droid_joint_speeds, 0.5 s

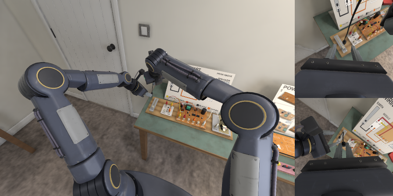R joints -34 54 26 58 -55 67 24, 555 178 314, 49 14 -86, 59 -78 20, 11. L joints 34 28 31 100 -6 24 -48, 575 231 201, 54 -39 -75, -58 -81 0, 48. Torso joints 480. Base. Camera 48 31 735, 65 25 -72, 36 -93 0

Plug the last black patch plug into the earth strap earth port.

[0.00, 0.00, 0.00, 0.00, 0.00, 0.00, 0.00, 1.00, -0.15, 0.15, -0.11, -0.08, -0.09, -0.08, 0.08, 0.69, 0.000, 0.000, 0.000, 0.000]
